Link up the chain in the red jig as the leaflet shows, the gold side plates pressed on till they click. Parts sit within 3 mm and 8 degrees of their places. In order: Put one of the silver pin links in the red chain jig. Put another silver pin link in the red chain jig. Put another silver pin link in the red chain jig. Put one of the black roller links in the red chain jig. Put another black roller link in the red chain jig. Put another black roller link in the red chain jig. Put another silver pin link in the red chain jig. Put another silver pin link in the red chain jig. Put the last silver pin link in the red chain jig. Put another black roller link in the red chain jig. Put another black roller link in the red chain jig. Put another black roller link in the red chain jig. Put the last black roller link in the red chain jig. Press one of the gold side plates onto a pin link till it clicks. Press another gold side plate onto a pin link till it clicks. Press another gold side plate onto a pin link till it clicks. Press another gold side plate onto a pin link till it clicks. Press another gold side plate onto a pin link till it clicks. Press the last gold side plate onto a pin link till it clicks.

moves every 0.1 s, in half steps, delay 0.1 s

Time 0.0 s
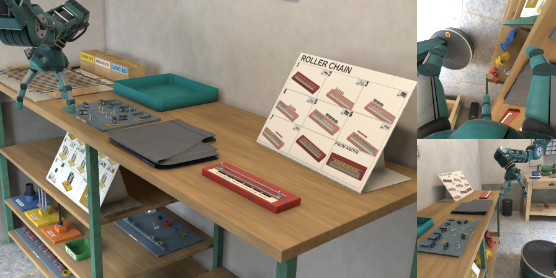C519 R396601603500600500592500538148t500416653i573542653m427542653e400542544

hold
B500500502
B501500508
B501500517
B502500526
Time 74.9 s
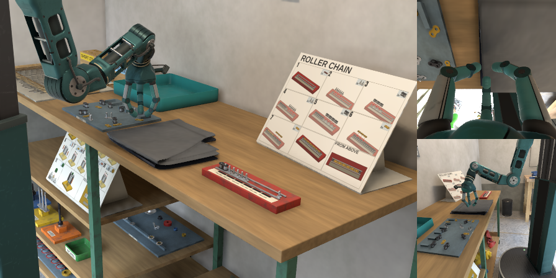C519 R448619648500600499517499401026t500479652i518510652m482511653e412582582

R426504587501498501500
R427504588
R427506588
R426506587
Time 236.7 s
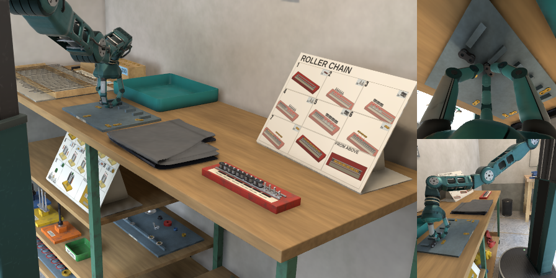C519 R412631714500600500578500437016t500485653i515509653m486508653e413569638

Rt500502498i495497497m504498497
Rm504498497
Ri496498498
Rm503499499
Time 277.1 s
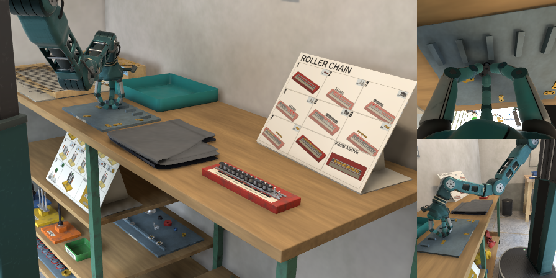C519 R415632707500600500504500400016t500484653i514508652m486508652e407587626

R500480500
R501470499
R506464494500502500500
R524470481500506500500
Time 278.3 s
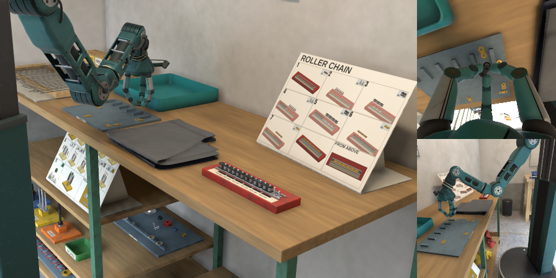C519 R446622684500600500487500401016t500484653i514508652m486508652e419594614

R589490427500512500500i499498499m501498499
R587494426497512500500i499498499m501498499
R585496426497514500500t500504498i499498499m501498499
R582500423500514500500i499498499m501498499
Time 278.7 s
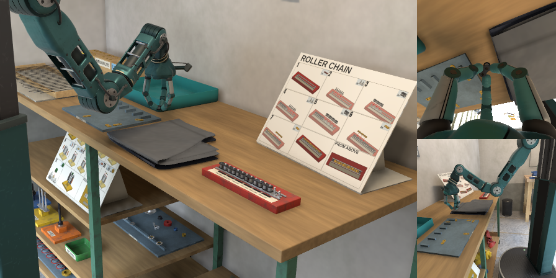C519 R465620669500600500478500402016t500484653i514508652m486508652e427596606

R580500422500514500500i499498500m501498500
R577500419499514499500i499498500m501498500
R576498420499514499500i499498500m501498500
R573500418500512500500i499498499m501497499
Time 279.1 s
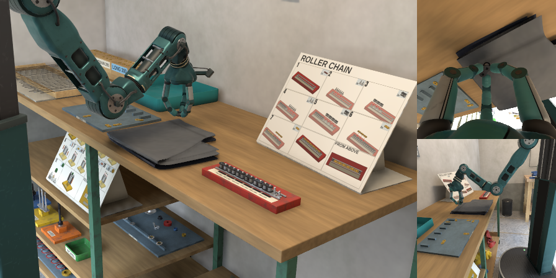C519 R481620652500600500468500405016t500484652i514508652m486508652e434597599

R572498416500514500500i499498499m501497499
R569498413499514499500i499498499m501497499
R566498411499514499500i499498499m501498499
R563498408500512500500i499498499m501498499
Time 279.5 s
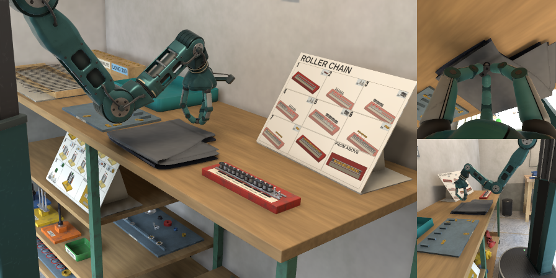C519 R496620634500600500459500409016t500484652i514508652m486508652e440597591

R561498407500512500500i499498499m501498499
R559498407500514500500i499498499m501498499
R557500405499514499500i499498499m501498499
R554500402499514499500i499498499m501498499
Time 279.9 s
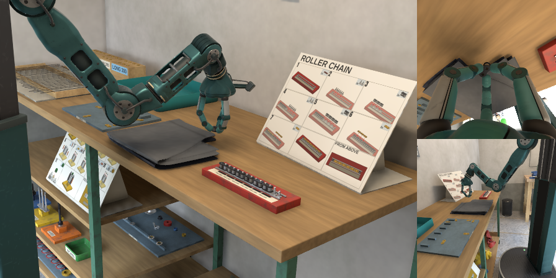C519 R509620615500600501450501413016t500484652i514508652m486508652e446596582

R553498401499514499500i499498499m501498499
R549498400500514500500i499498499m501498499
R547500398500514500500i499498500m501498500
R546500397499514499500i499498500m501498500
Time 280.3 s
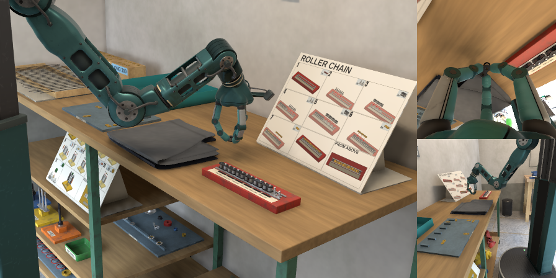C519 R520619594500600501442501419016t500484652i514508652m486508652e451594573

R544500396499512499500i499498500m501498500
R541500393500512500500t500503499i499497499m501497499
R540502392499514501500i499497499m501497499
R540502392499514499500i499497499m501497499
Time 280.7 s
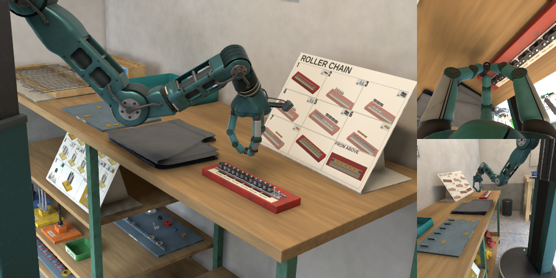C519 R529620572500600501434500424016t500484652i514508652m486508652e457590563

R540500392499514499500i499498499m501498499
R536502390500514500500i499498499m501498499
R536502393500514500500i499498499m501498499
R530504404499512499500i499498499m501498499
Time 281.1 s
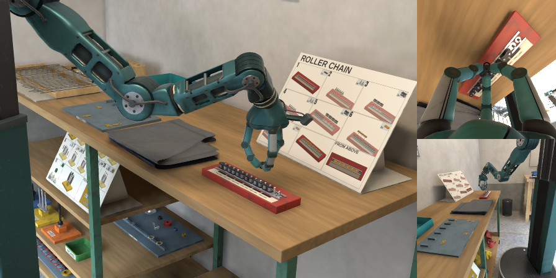C519 R537620549499600501427500432016t500484652i514508652m486508652e462583552

R525506422499510499500i499498499m501498499
R516506446499506499500i499498499m501498499
R511504469499504499500i499498499m501498499
R504502487i499498499m501498499
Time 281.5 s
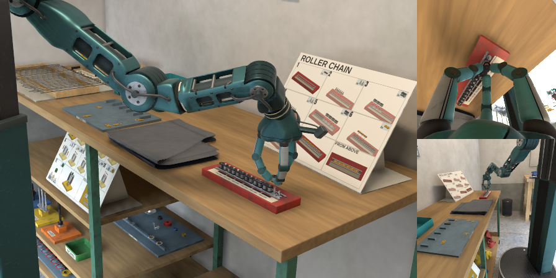C519 R542621534500600500423500436016t500484652i514508652m486508652e466575544

R501500496i499498499m501498499
Ri499498499m501498499
Ri499498500m501498500
Ri499498500m501498500
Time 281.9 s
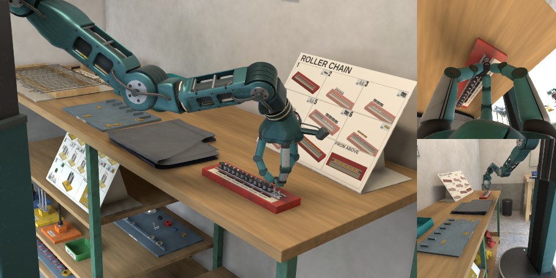C519 R542622533500600500423500437016t500484652i514508652m486508652e467574543

Ri499498499m501498499
Ri499497499m501498499
Ri499498499m501498499
Ri499498499m501498499
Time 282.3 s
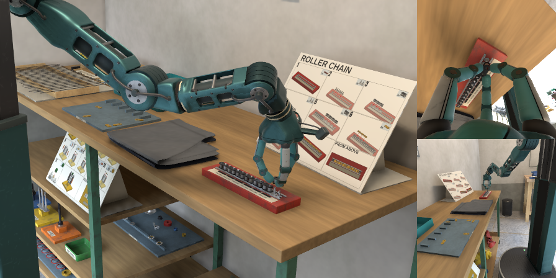C519 R542622533500600500423500437016t500484652i514508652m486508652e467574543

Ri499498499m501498499
Ri499498499m501498499
R500506500i499498499m501498499
R499512501i499498500m501498500
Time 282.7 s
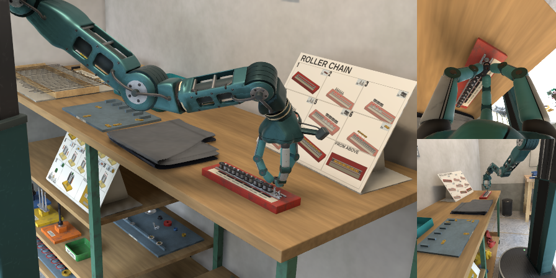C519 R542622533500600500423500437016t500484652i514508652m486508652e467574543

R499512501i499498500m501498500
R500508500i499498499m501498499
R501504501i499497499m501498499
R501502501i499498499m501498499
